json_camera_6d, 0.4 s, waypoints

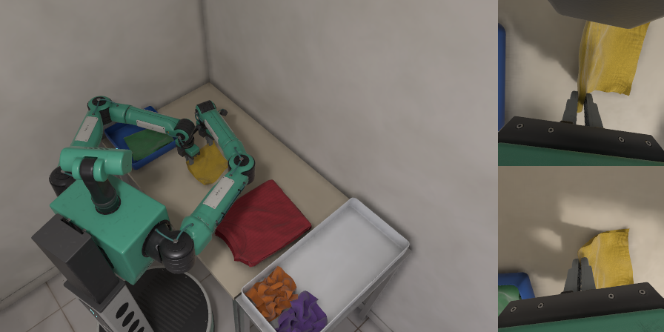R -184 -111 1924, 1 62 78, 73 54 -43, 3. L -269 -23 1866, -1 61 79, 73 54 -42, 12. Base. Camera 1543, 0 -61 -79
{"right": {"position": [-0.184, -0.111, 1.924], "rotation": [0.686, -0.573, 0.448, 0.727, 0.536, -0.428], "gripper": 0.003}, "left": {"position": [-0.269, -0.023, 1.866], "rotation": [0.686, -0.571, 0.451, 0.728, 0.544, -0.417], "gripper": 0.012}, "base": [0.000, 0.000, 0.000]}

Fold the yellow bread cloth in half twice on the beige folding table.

{"right": {"position": [-0.183, -0.111, 1.924], "rotation": [0.687, -0.573, 0.447, 0.727, 0.530, -0.437], "gripper": 0.000}, "left": {"position": [-0.270, -0.022, 1.867], "rotation": [0.686, -0.569, 0.453, 0.728, 0.537, -0.427], "gripper": 0.007}, "base": [0.000, 0.000, 0.000]}
